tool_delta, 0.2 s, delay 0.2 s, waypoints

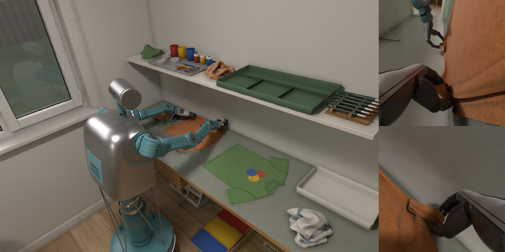R 163 1041 1631, 33 87 37, 59 -50 64, 34, tips 15 22 124, 21 71 126, 4 72 125. L -77 1046 1829, 50 72 49, -85 28 45, 34, tips 15 -22 124, 21 -71 125, 4 -71 125. Base. Camera 1875, -5 52 85, 100 9 0

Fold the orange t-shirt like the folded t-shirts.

R500500497501500500502t500498500i500501500m500500500 L497499497500500500502t500502500m500500500 B499500500
